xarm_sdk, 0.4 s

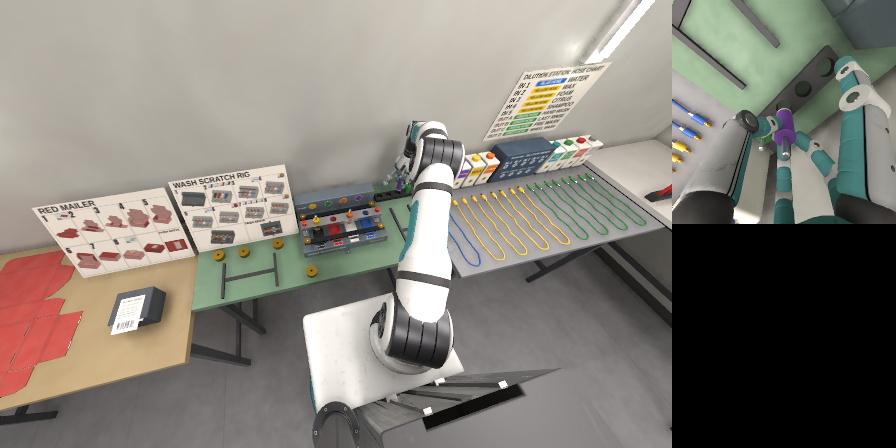R 688 -323 100, 0 1 -100, 98 -19 0, 21, tips 0 -17 146, 89 -29 145, 11 16 146, -11 15 146, -89 -29 145. Base. Head -14 54. Camera 14 167 837, 56 -14 -81, -25 -97 0
arm.set_servo_cartesian([687.5, -322.8, 100.0, 179.9, -0.4, 78.9])
arm.set_gripper_position(111)
arm.move_thumb(0.0, -17.3, 146.3)
arm.move_index(89.2, -29.2, 145.2)
arm.move_middle(11.2, 15.8, 145.9)
arm.move_ring(-10.6, 14.8, 146.2)
arm.move_little(-89.1, -29.2, 145.0)
base.move(0.0, 0.0, 0.0)
head.move(-14.3, 54.4)

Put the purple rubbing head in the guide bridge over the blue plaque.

arm.set_servo_cartesian([680.5, -313.6, 167.9, 179.9, -0.4, 79.9])
arm.set_gripper_position(30)
arm.move_thumb(0.0, -3.9, 138.9)
arm.move_index(89.5, -29.4, 145.1)
arm.move_middle(4.3, 5.5, 139.6)
arm.move_ring(-3.2, 4.4, 139.8)
arm.move_little(-89.6, -29.4, 145.0)
base.move(-0.2, 0.0, 0.0)
